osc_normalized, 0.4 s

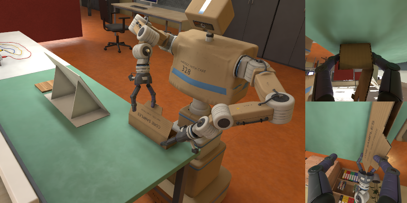R 487 16 170, 19 31 -93, -98 -1 -20, 94, tips 0 -57 146, 0 53 147. L 433 136 31, 0 -72 -69, 100 0 0, 67, tips 0 41 146, 0 -42 147. Base. Camera 1089 654 695, -62 -61 -49, -72 69 6

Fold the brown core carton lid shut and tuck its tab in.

[-0.284, 0.001, -0.288, -0.001, 0.180, 0.004, -0.59, 0.000, 0.000, 0.000, 0.000, 0.016, 0.001, 0.000, 0.000, 0.000, 0.000, 0.000, 0.000, 0.17, 0.000, 0.000, 0.000, 0.000, 0.000, 0.000, 0.000, 0.000, 0.000]
